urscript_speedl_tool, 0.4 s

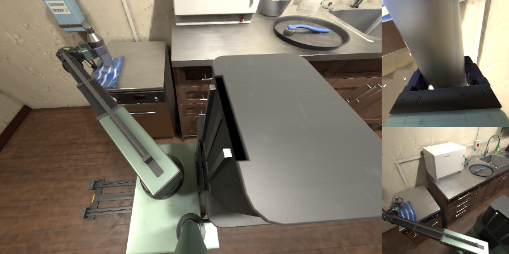R -533 396 799, 78 0 63, -63 0 78, 73. Base. Camera 1226, 0 85 52, 100 0 0

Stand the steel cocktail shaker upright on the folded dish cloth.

speedl(in_tool([0.006, 0.000, 0.000, 0.00, 0.00, 0.00]), a=5)
rq_move(84)
set_base([0.000, 0.000, 0.000])
